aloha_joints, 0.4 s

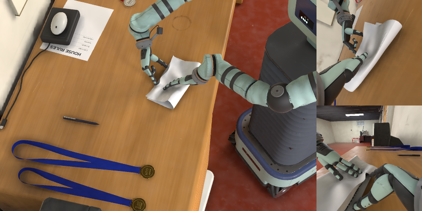R joints 38 49 -31 52 144 -81 -15, 515 -306 767, -35 62 -70, 86 50 1, 51, tips 13 -5 105, 13 81 106, 5 36 61. L joints 78 -3 -87 61 54 -65 57, 473 -175 752, 18 26 -95, -61 79 10, 25, tips 47 -87 63, 22 -121 81, 3 -129 85. Torso joints 231. Camera 953 576 2253, -21 -45 -87, -85 52 -6
[1.362, -0.045, -1.515, 1.061, 0.951, -1.138, 0.993, 0.31, 0.047, -0.087, 0.063, 0.022, -0.121, 0.081, 0.003, -0.129, 0.085, 0.671, 0.856, -0.549, 0.901, 2.513, -1.406, -0.270, 0.63, 0.013, -0.005, 0.105, 0.013, 0.081, 0.106, 0.005, 0.036, 0.061, 0.231]

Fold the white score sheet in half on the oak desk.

[1.364, -0.044, -1.514, 1.064, 0.953, -1.142, 0.993, 0.31, 0.047, -0.087, 0.062, 0.022, -0.120, 0.081, 0.004, -0.128, 0.085, 0.709, 0.916, -0.535, 1.050, 2.355, -1.357, -0.182, 0.70, 0.012, -0.008, 0.104, 0.013, 0.086, 0.105, 0.005, 0.036, 0.061, 0.230]
